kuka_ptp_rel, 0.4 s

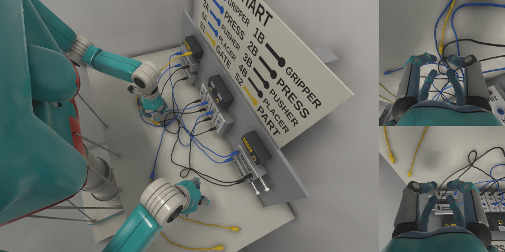R joints -10 22 -16 132 10 -91 -22, 334 -280 160, 44 1 -90, 63 71 31, 30, tips 0 -22 123, 22 0 123, 0 22 123, -22 0 123. L joints 18 11 -45 100 20 -99 -41, 330 77 86, 5 -6 -100, 7 100 -6, 33, tips 0 23 123, 23 0 123, 0 -23 123, -22 0 123. Torso joints 681. Base. Camera 237 -331 764, 26 40 -88, 91 -40 9

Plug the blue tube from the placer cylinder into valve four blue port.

R: PTP_REL {A1 0.03, A2 0.00, A3 0.02, A4 -0.06, A5 0.04, A6 0.02, A7 -0.01}
R: GRIP(30.3)
L: PTP_REL {A1 0.70, A2 -0.78, A3 -0.80, A4 -4.17, A5 0.10, A6 0.83, A7 -0.62}
L: GRIP(33.2)
